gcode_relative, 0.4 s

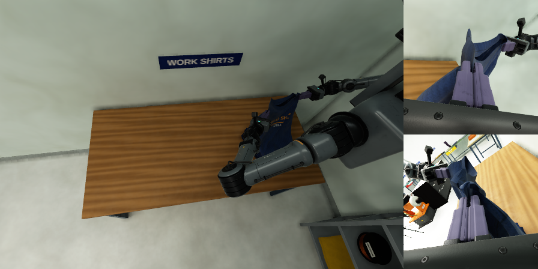R 336 -135 400, 24 96 -14, 86 -27 -42, 3. L 330 121 399, 43 -89 -14, -79 -45 42, 4. Base. Camera 35 782 1271, 35 -27 -89, -48 -87 8

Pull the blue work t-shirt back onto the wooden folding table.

T1 G91 G1 X28.2 Y-0.2 Z0.2 A0.0 B0.1 C0.6 S0.0
T2 G91 G1 X26.6 Y-0.2 Z0.0 A-0.1 B0.0 C0.4 S6.0
M100 (base) -27.8 2.6 -0.5
